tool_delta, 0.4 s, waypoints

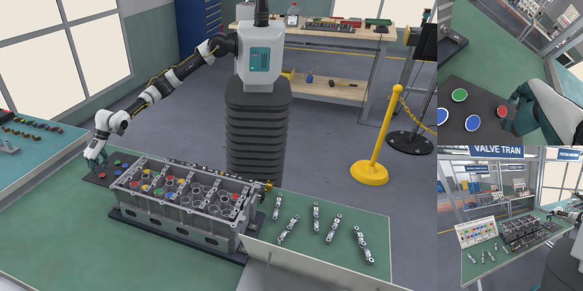R -535 807 1010, 1 100 0, -54 0 -84, 18, tips 15 23 124, 15 71 126, 6 43 74, -10 40 66, -22 39 60. Base. Camera 853, -1 57 82, 100 3 0

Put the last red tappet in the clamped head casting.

R501501505500500500501t500498500i500501500m500500500r500500500l500500500 B500500500
